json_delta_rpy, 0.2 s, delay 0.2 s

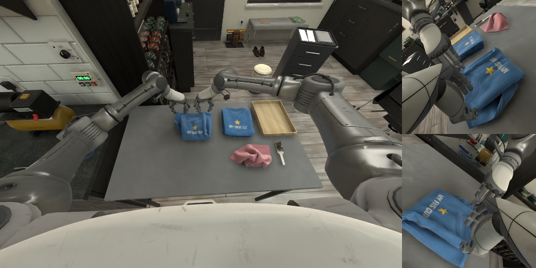R 668 -51 90, 0 -1 -100, 7 100 -1, 38, tips 14 24 134, 25 78 136, 6 77 135, -12 78 131. L 667 94 85, 0 6 -100, -7 100 5, 41, tips 14 -22 134, 24 -79 135, 6 -79 135, -11 -80 132. Base. Camera 127 -3 680, 54 -3 -84, -5 -100 0

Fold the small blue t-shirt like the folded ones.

{"right": {"position": {"x": 1.2, "y": 2.5, "z": -11.9}, "rotation": {"roll": 0.1, "pitch": 0.0, "yaw": 1.1}}, "left": {"position": {"x": -0.1, "y": -2.4, "z": -11.3}, "rotation": {"roll": -0.1, "pitch": 0.2, "yaw": -0.7}}}
